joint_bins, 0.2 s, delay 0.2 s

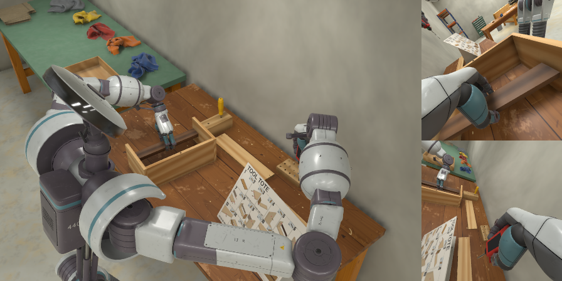R joints 98 57 -75 100 94 -64 -8, 718 -219 433, 0 0 -100, 64 77 0, 33, tips 3 31 150, 31 79 153, 7 89 155. L joints 78 67 -92 76 128 -69 -105, 579 492 85, -2 -2 -100, 13 99 -2, 43, tips 22 -28 153, 30 -91 155, 6 -92 154. Torso joints 542. Base. Camera -249 -894 1500, 47 58 -66, 77 -64 -1

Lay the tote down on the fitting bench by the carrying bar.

128 128 128 128 128 128 128 38 128 128 128 128 128 128 128 128 128 128 128 128 128 128 128 128 68 126 149 134 128 114 131 128 120 130 128 128 128 128
